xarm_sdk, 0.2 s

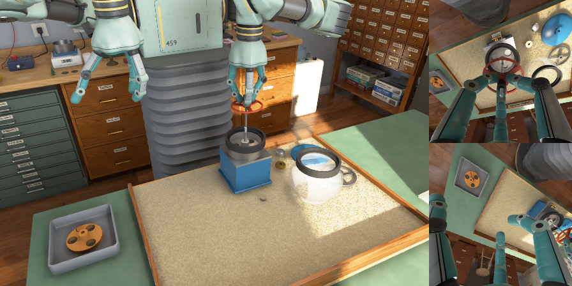R 497 -222 1136, 0 0 -100, -6 100 0, 82, tips 0 -101 137, 20 12 146, -20 11 146. L 455 62 1052, 1 -4 -100, -23 97 -4, 15, tips 0 20 146, 12 -5 149, -13 -6 148. Base. Camera 1120 -246 1393, -80 26 -55, 33 94 -3
right.set_servo_cartesian([496.8, -222.4, 1136.2, 179.8, 0.1, -176.7])
right.set_gripper_position(491)
right.move_thumb(0.0, -100.9, 136.9)
right.move_index(20.2, 11.5, 146.2)
right.move_middle(-20.0, 11.4, 146.3)
left.set_servo_cartesian([454.9, 62.4, 1051.7, -177.9, 0.0, -166.5])
left.set_gripper_position(90)
left.move_thumb(0.0, 19.7, 145.6)
left.move_index(11.8, -4.6, 148.5)
left.move_middle(-12.9, -5.9, 147.6)
base.move(0.0, 0.0, 0.0)

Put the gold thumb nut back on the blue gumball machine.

right.set_servo_cartesian([496.9, -222.4, 1136.1, 179.8, 0.1, -176.7])
right.set_gripper_position(496)
right.move_thumb(0.0, -102.4, 136.4)
right.move_index(19.7, 11.1, 145.7)
right.move_middle(-19.7, 10.8, 145.6)
left.set_servo_cartesian([454.4, 61.1, 1021.4, -179.5, 0.0, -166.5])
left.set_gripper_position(2)
left.move_thumb(-1.0, 8.2, 140.0)
left.move_index(-13.2, 3.4, 133.6)
left.move_middle(12.9, 7.0, 129.8)
base.move(0.2, -0.1, 0.0)
